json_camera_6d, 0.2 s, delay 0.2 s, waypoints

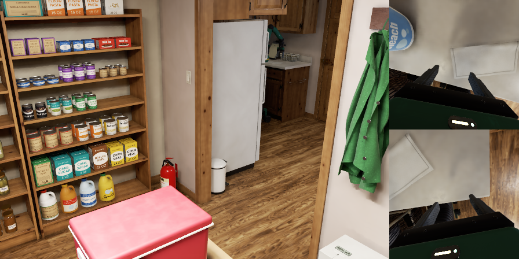R 1332 -1134 5411, 0 94 34, 63 26 -73, 87. L 1177 -1257 5735, 0 94 34, 63 26 -73, 87. Base. Camera 944, -1 -94 -34
{"right": {"position": [1.332, -1.134, 5.411], "rotation": [0.774, -0.216, 0.595, 0.633, 0.262, -0.729], "gripper": 0.087}, "left": {"position": [1.177, -1.257, 5.735], "rotation": [0.773, -0.220, 0.595, 0.634, 0.263, -0.727], "gripper": 0.087}, "base": [0.000, 0.000, 0.000]}

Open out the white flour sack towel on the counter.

{"right": {"position": [1.363, -1.138, 5.511], "rotation": [0.613, -0.275, 0.741, 0.790, 0.203, -0.579], "gripper": 0.036}, "left": {"position": [1.157, -1.211, 5.707], "rotation": [0.611, -0.272, 0.743, 0.791, 0.208, -0.575], "gripper": 0.036}, "base": [0.000, -0.001, 0.000]}
